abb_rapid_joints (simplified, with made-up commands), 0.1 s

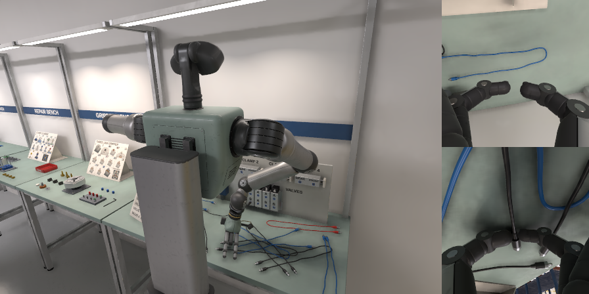R joints 63 17 -120 107 -48 -25 -39, 239 0 0, -17 20 -96, -86 -51 5, 6, tips 0 -13 128, 23 103 129, 0 11 130, -23 101 131. L joints 79 79 -91 98 -75 -3 -2, 457 501 202, 6 -3 -100, 34 94 0, 11, tips 0 15 129, 23 -101 130, 0 -14 131, -23 -101 130. Torso joints 923. Base. Camera -594 -458 793, 83 47 -31, 48 -88 -5
T_ROB_R: MoveAbsJ [62.8,17.2,-119.7,107.2,-48.1,-24.5,-39.1], v10, fine, tool0;
T_ROB_R: g_MoveTo 6.3;
T_ROB_R: Set_thumb [0.0,-13.0,127.5];
T_ROB_R: Set_index [23.0,102.9,129.0];
T_ROB_R: Set_middle [0.0,11.0,130.2];
T_ROB_R: Set_ring [-23.0,101.1,130.6];
T_ROB_L: MoveAbsJ [79.4,79.0,-90.9,97.7,-74.9,-3.4,-1.8], v10, fine, tool0;
T_ROB_L: g_MoveTo 11.0;
T_ROB_L: Set_thumb [0.0,15.1,128.8];
T_ROB_L: Set_index [23.0,-101.3,130.4];
T_ROB_L: Set_middle [0.0,-13.6,130.7];
T_ROB_L: Set_ring [-23.0,-101.2,130.5];
Set_torso [923.5];
Set_base [0.0,0.0,0.0];

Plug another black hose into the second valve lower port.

T_ROB_R: MoveAbsJ [62.6,17.3,-119.8,106.9,-47.9,-24.5,-39.5], v20, fine, tool0;
T_ROB_R: g_MoveTo 0.0;
T_ROB_R: Set_thumb [0.0,-10.0,128.5];
T_ROB_R: Set_index [23.0,102.4,128.3];
T_ROB_R: Set_middle [0.0,6.0,130.2];
T_ROB_R: Set_ring [-23.0,103.5,129.0];
T_ROB_L: MoveAbsJ [79.4,79.0,-90.9,97.7,-75.0,-3.4,-1.8], v10, fine, tool0;
T_ROB_L: g_MoveTo 11.2;
T_ROB_L: Set_thumb [0.0,15.6,129.0];
T_ROB_L: Set_index [23.0,-102.8,129.4];
T_ROB_L: Set_middle [0.0,-14.1,130.8];
T_ROB_L: Set_ring [-23.0,-103.1,129.4];
Set_base [-0.1,0.0,0.0];
